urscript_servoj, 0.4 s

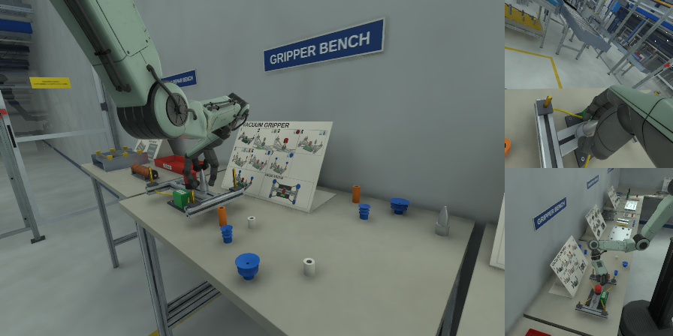R joints 4 20 75 37 -103 -99, 555 84 951, 0 0 -100, -21 98 0, 31, tips 19 31 148, 31 81 149, 8 81 150, -13 49 80. Torso joints 841. Base. Camera -126 -319 1193, 92 31 -26, 30 -95 -7
servoj([0.0616, 0.3561, 1.3057, 0.6385, -1.8061, -1.7345])
rq_move(186)
set_thumb([0.019, 0.031, 0.148])
set_index([0.031, 0.081, 0.149])
set_middle([0.008, 0.081, 0.150])
set_ring([-0.013, 0.049, 0.080])
set_torso([0.841])
set_base([0.000, 0.000, 0.0000])

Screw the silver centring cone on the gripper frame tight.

servoj([0.0607, 0.3568, 1.3014, 0.6363, -1.8037, -1.7302])
rq_move(201)
set_thumb([0.020, 0.035, 0.148])
set_index([0.031, 0.079, 0.149])
set_middle([0.008, 0.077, 0.150])
set_ring([-0.013, 0.049, 0.079])
set_base([0.000, 0.000, 0.0004])
